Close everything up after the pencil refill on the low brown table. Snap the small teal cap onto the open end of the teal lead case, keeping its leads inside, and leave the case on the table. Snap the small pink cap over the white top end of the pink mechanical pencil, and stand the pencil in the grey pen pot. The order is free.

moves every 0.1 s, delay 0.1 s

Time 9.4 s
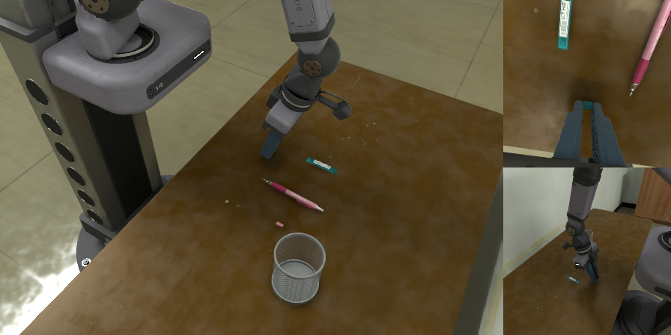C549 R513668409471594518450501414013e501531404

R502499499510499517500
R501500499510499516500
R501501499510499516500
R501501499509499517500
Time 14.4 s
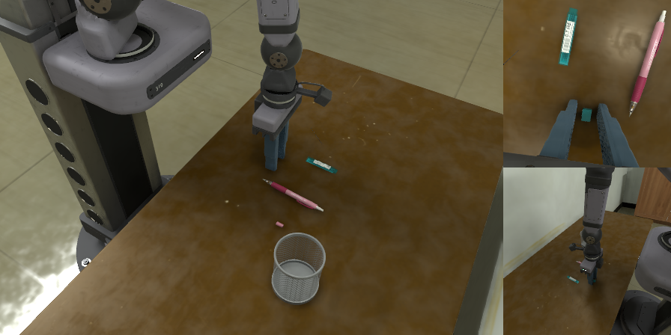C549 R517674406500600500454500411030e500529409

hold
R500500500
hold
R506495499500499500500
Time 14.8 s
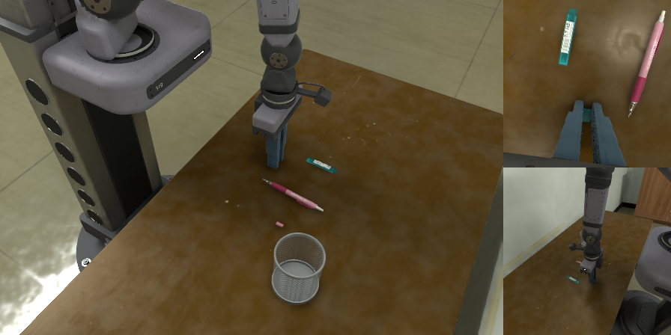C549 R517674406500600500454500411013e500529408

R516486496499498499496
R528483493499496498500
R542487489499495498500
R550493487499494498500
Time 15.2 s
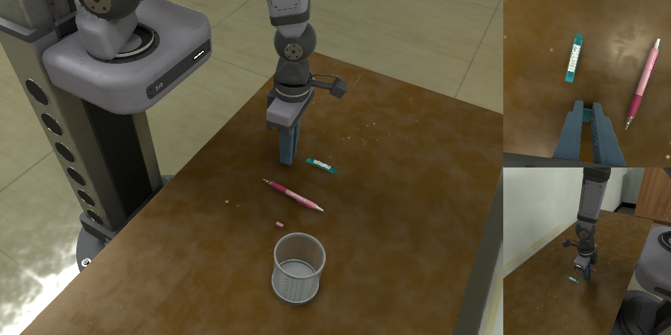C549 R526669404502600499458500409013e497527409

R552498486499494497500
R549502487499495497500
R544505489499495498500
R533508492499496498500
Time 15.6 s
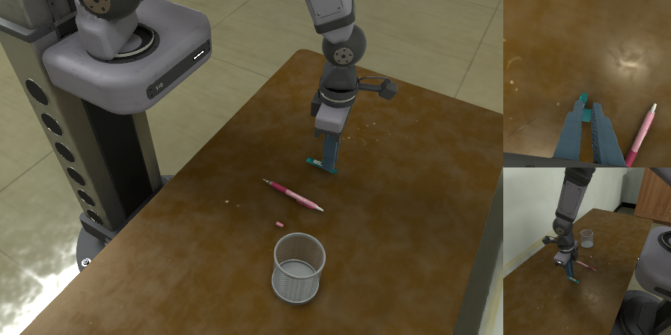C549 R548669399505600499465500406013e502532407

R521509495499498498500
R510508497
hold
hold
